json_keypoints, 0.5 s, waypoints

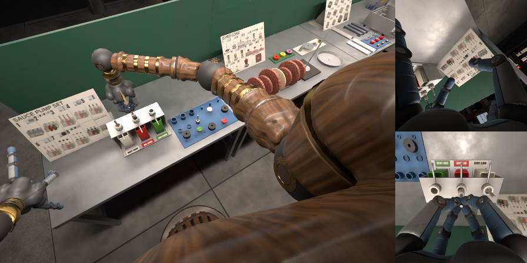R 760 11 1077, 0 0 -100, 68 73 0, 4, tips 0 -12 179, 13 0 179, 0 12 179, -11 0 179. L 570 440 1082, 75 2 -66, -3 100 0, 57, tips 0 39 179, 146 0 158, 0 -38 179, -145 0 158. Base. Camera 96 -29 1773, 45 -25 -86, -48 -88 0
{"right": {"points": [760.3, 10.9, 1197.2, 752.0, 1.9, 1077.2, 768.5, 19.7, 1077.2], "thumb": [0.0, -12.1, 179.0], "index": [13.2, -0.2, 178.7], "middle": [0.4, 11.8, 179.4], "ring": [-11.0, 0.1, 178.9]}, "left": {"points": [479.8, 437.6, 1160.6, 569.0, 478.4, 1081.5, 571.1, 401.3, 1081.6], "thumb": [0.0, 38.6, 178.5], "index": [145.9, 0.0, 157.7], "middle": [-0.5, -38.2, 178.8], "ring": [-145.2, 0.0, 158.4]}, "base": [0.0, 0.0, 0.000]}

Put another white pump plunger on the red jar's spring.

{"right": {"points": [757.9, 9.2, 1181.5, 750.9, 2.6, 1061.5, 764.6, 17.2, 1061.5], "thumb": [0.0, -4.6, 174.2], "index": [0.6, 0.0, 171.7], "middle": [0.3, -1.7, 171.6], "ring": [0.0, 0.1, 172.9]}, "left": {"points": [479.6, 437.9, 1160.1, 569.1, 479.1, 1081.4, 571.2, 401.4, 1081.4], "thumb": [0.0, 38.8, 178.6], "index": [145.9, 0.0, 157.9], "middle": [-0.4, -38.6, 178.9], "ring": [-146.5, 0.0, 157.9]}, "base": [0.1, 0.3, 0.000]}
